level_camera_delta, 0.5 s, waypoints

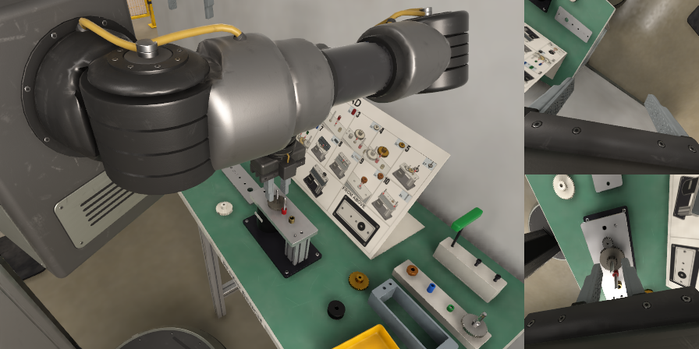R 33 581 569, 0 100 0, 84 0 54, 30. L -178 298 928, 0 100 0, -83 0 55, 110. Base. Camera 1554, 0 68 73, 100 0 0

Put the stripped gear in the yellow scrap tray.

R501518502 L500500500
